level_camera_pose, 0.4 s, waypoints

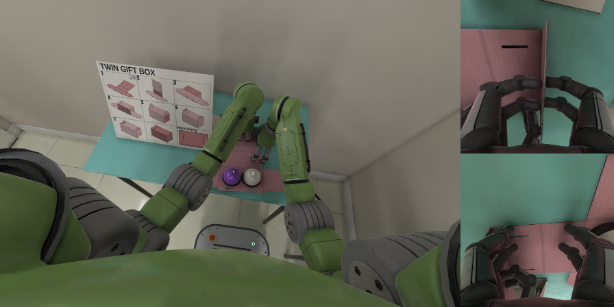R 112 674 369, -20 98 3, -12 0 -99, 79, tips 19 -45 147, 18 51 145, -18 46 146, -18 -43 147. L 56 663 440, 1 99 15, 9 -15 98, 1, tips 18 15 125, 18 -2 118, -18 -1 117, -18 15 125. Base. Camera 1514, 0 89 46, 100 0 0
R528669342480598503488500401079t500500500i500500500m500500500r500500500 L514666360501599515509485598001t500500500i500500500m500500500r500500500 B500500500

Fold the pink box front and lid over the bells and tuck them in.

R528670342479598503488500401077t500498500i500495501r500498500 L514666359501599515509485598000t501486495i500512495m500510498r500477487
